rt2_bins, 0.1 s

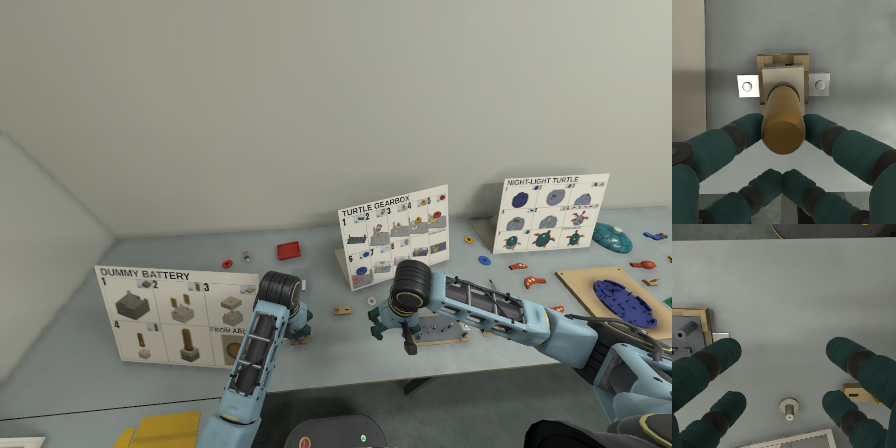R 332 -164 147, 0 0 -100, 0 100 0, 48, tips 19 -32 131, 19 32 131, -19 32 131, -19 -32 131. L 364 88 103, 0 0 -100, -2 -100 0, 16, tips 19 15 131, 19 -17 131, -19 -7 128, -19 5 127. Base. Camera 133 -8 742, 70 -5 -72, -8 -100 0

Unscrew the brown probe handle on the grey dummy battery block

0 128 128 128 128 128 128 144 128 128 128 128 128 128 128 128 128 128 128 128 128 130 128 128 128 113 216 128 129 128 128 125 128 128 127 128 128 129 128 128 128 128
